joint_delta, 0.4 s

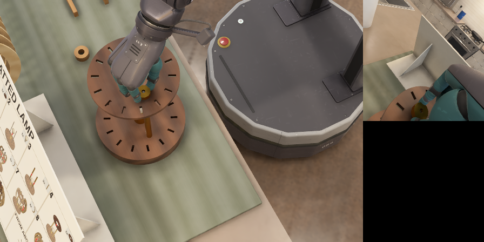R joints -26 108 153 -2 -72 7, 681 328 1171, -4 3 -100, 94 34 -3, 4, tips 14 30 123, 16 65 123, 6 35 81, -8 31 75, -18 32 65. Torso joints 680. Base. Camera 834 809 2163, -17 -37 -91, -90 44 -1

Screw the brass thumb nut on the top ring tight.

R500501500500499500507t495497499i505504501m500500500r500500500l500500500 B500500500
